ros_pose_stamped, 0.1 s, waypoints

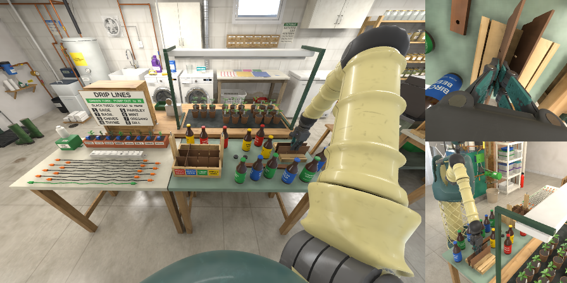R 536 -852 885, 0 0 -100, 90 -45 0, 2. Base. Camera 128 -39 1515, 70 -34 -62, -44 -90 0
pose: {position: {x: 0.5362, y: -0.8519, z: 0.8850}, orientation: {x: 0.850, y: 0.526, z: 0.000, w: 0.001}}
gripper: {position: 0.0023}
base: {forward: 0.0000, left: 0.0000, turn_left: 0.000}

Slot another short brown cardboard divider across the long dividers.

pose: {position: {x: 0.5358, y: -0.8542, z: 0.8843}, orientation: {x: 0.849, y: 0.528, z: 0.000, w: 0.000}}
gripper: {position: 0.0000}
base: {forward: -0.0001, left: 0.0000, turn_left: -0.001}
